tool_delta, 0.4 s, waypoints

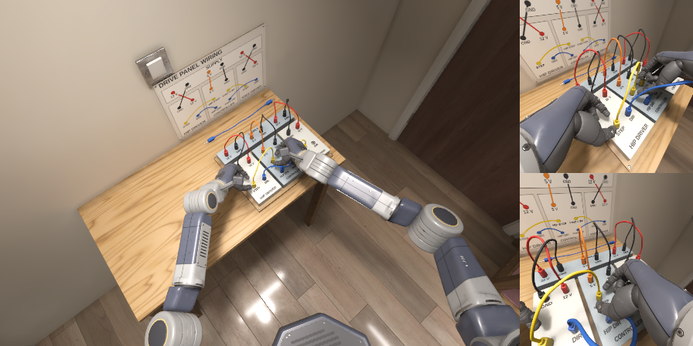R 29 874 505, -55 83 8, 11 -2 99, 13, tips 15 26 125, 15 64 126, 6 44 78, -10 40 66, -21 39 59. L -69 874 415, 56 82 10, 20 -2 -98, 10, tips 15 -30 124, 15 -65 126, 7 -44 70, -10 -41 62, -21 -39 57. Base. Camera 957, -3 89 45, 100 3 0

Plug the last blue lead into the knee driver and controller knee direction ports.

R540497411500500500498t500503500i500500500m500500497r500500500l501500500 L552512415500500500501t500500500i500500500m499500503r500500503l501501502 B500500500
